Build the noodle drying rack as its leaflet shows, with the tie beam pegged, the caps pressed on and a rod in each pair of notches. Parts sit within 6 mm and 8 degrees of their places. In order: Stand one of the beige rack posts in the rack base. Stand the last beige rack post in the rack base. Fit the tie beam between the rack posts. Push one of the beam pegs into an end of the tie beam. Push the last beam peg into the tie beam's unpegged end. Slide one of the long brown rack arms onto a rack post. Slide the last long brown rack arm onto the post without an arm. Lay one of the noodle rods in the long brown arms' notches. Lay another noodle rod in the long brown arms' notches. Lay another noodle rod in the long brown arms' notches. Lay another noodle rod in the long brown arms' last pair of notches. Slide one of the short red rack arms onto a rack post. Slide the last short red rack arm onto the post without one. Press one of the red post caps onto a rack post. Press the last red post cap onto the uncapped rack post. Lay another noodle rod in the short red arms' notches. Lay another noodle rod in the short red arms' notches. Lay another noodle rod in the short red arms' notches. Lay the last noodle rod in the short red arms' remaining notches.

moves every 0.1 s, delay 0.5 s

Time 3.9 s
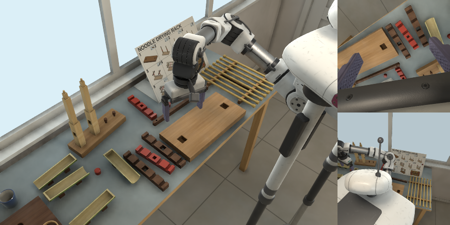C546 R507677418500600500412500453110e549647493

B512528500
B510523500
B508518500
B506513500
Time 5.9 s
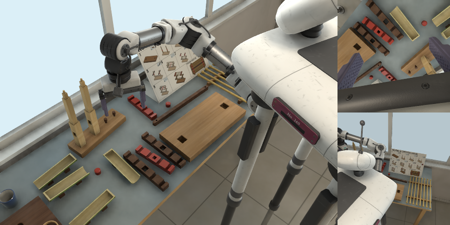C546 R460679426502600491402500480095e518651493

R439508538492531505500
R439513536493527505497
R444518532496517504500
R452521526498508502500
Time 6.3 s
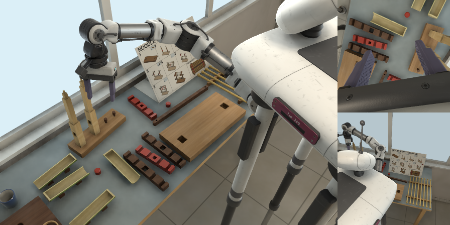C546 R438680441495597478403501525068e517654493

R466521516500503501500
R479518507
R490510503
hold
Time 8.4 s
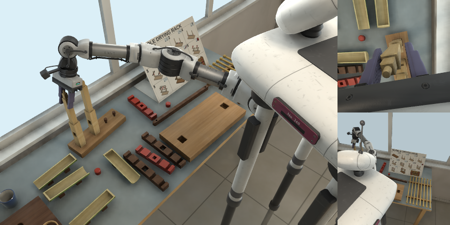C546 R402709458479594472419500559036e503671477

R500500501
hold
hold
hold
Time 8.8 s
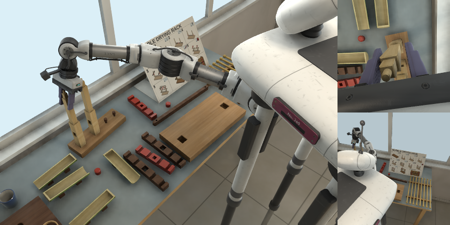C546 R402709457479594472419499559036e503671477

hold
R500491500
R500482500
R501477499
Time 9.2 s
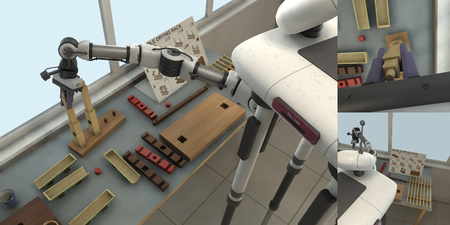C546 R402709457480594472419500559022e503671477

R502480500
R507485500
R514490500
R527490500
R540489500
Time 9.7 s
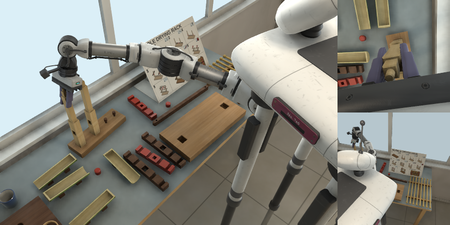C546 R402705457480594472419500559022e503668475

R554487500
R563488500
R567488501
R569488502
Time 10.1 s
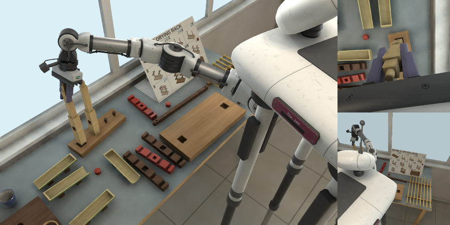C546 R406699457479594473419499559022e507666484

R569488503500502499500
R569488504500504499500
R569490504499505499500
R569491504499505499500
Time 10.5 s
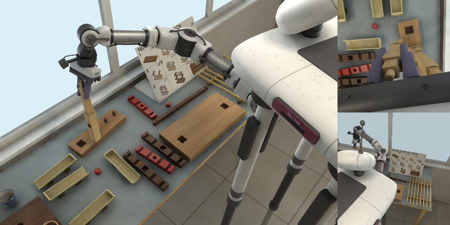C546 R428695457478594473419498559022e525663506

R568493504500505499500
R568493505500506499500e555501519
R568496505500506499500
R568499506500505499500
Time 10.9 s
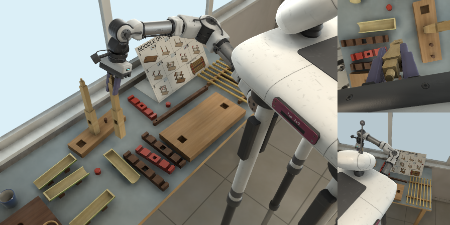C546 R455690459478594474422498562022e545660520

R565505506500503500500
R560512506500502500500
R547519503
R532523501
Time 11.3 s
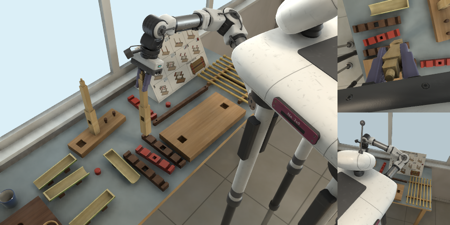C546 R482688460476594476427499568022e568660528

R516523499
R505520499
R500512500
hold
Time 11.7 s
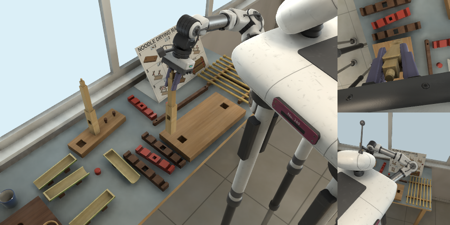C546 R507691463474594477430498571022e590666532

hold
hold
R500501500
R501503500499500499500
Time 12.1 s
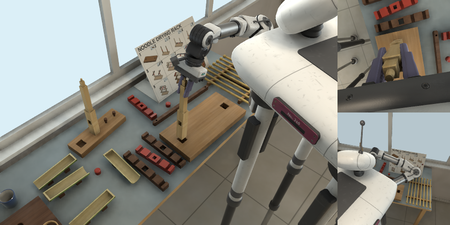C546 R513700462475594477430499571022e594671532

R501505499
R501506499
R501506499
R501506500
R500506500
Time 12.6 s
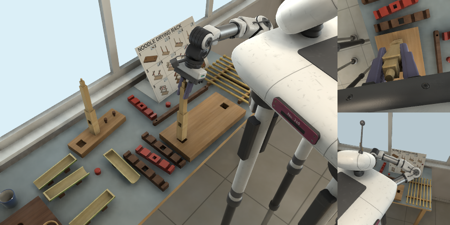C546 R513700463475594477430499571022e594671532

R500506500
R500500500
hold
hold
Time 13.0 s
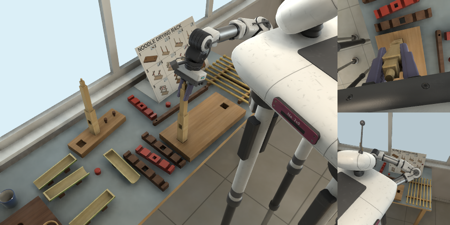C546 R514703462476594476430500571022e595672532

hold
hold
hold
hold
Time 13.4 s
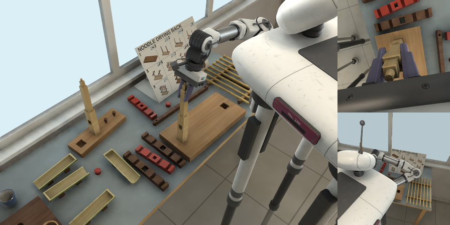C546 R514703462476594476430500571022e595672532

R500500500499500500500
R500501500497500500500
R500501500498500499500
R501502499499500498500
R501502499501500498500
R501502500503500499500
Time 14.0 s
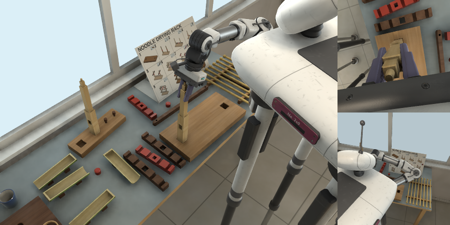C546 R514703462476594476430500571022e595672532

R500501500502500501500
R499500500500500502500
R499500500498500502500
R500500499497500501500
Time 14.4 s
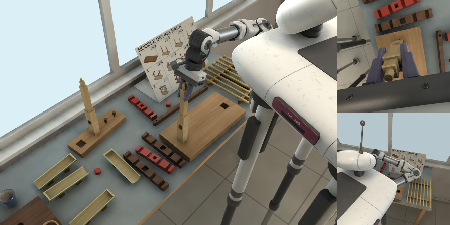C546 R514703462476594475430501571022e595673533

R500501499498500500500
R501502499500500500500
R500504500
R501505500500500499500
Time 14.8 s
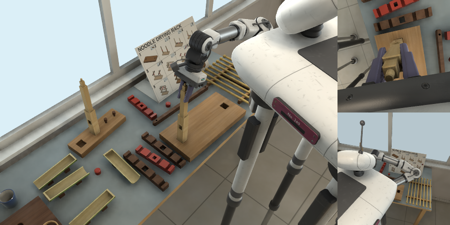C546 R514704462475594476430499571022e595673532

R500506501
R501506500
R501506500
R500506500
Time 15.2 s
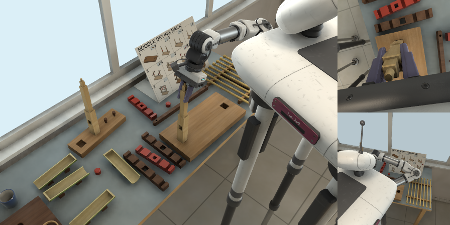C546 R514705462475594476430500571022e595674533

R500506500
R500505499
hold
hold
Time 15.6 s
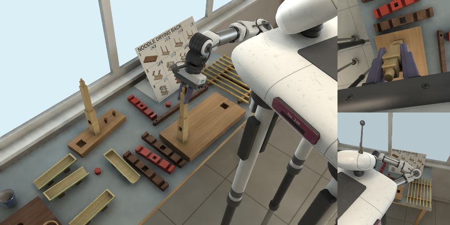C546 R514707462475594475430500571022e596675533

hold
R500500500
hold
hold
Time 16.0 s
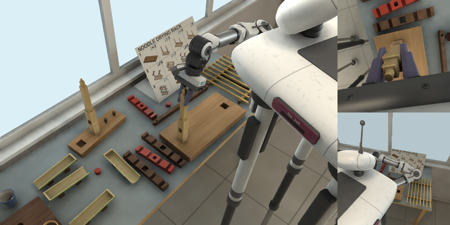C546 R514709462475594476430500571022e596675533

hold
R500500500500500500514
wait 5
R502492502
R504483505
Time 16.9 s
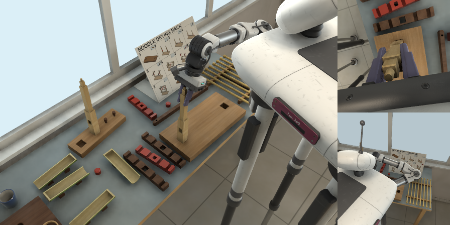C546 R514709462475594476430500571030e596675533

R507474507
R509469508
R509466509
R508466509500500499500
R503468509
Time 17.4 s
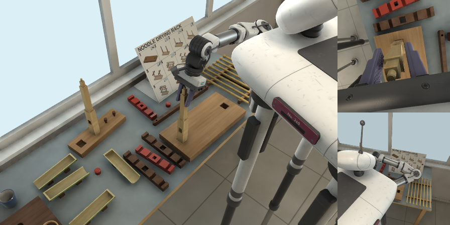C546 R514707463475594476430500571036e597674533

R495472509501499499503
R477476510501498499500
R461480510502498498506
R447485510502497498500
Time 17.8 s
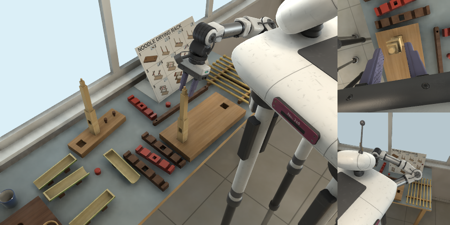C546 R517694466475594476430500571036e600670531

R440489510503497497500
R436493509503497497500
R435495507503497498504
R434498506504496498500
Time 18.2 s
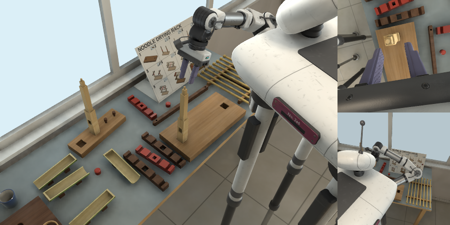C546 R513683470477594476429500570041e592663531

R433500507504496498500
R433502506504496498500
R434503506504497498505
R435505505504497499500
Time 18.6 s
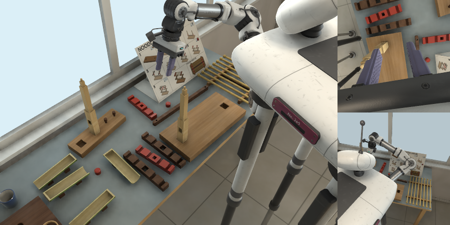C546 R489679473482596478426501567045e570655527

R435506505503497499500
R434509504503497499500
R435512503
R441515502
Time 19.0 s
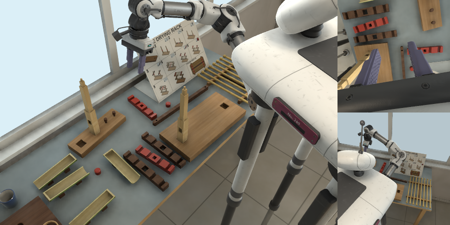C546 R463679476487598482422501563050e546652517

R450517502501500501504
R465518502
R479516501
R490511502
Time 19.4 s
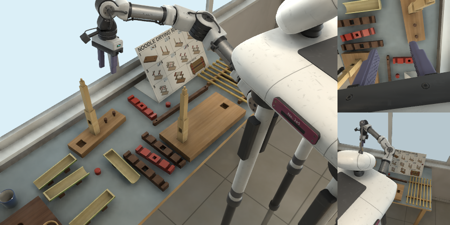C546 R437681477491598485420502559051e523653501

R496505501501500500497
hold
hold
hold
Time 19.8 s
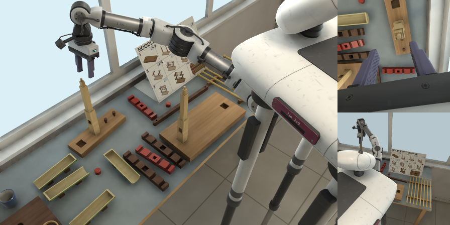C546 R419687478491598485419501559054e511657485

hold
hold
hold
R499508498
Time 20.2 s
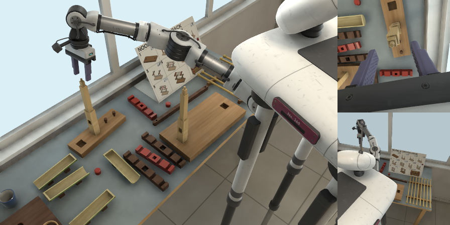C546 R418689478491599486419501559055e510658484

R498517496500500501496
R497529495
R498534496500499501488
R498534496
R498529497500500500500
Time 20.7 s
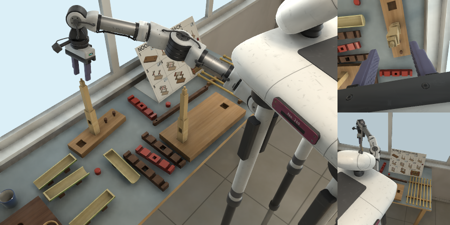C546 R418689478491599486419501559052e510658484

R498522497
R499516498
R500508499
hold
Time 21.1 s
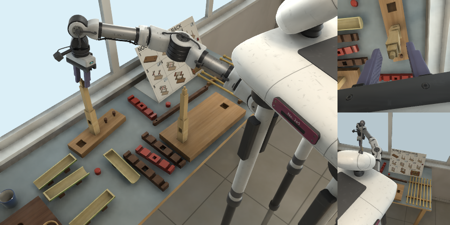C546 R417701476489598486419500559036e511664490

hold
R500500500500500500464
hold
hold
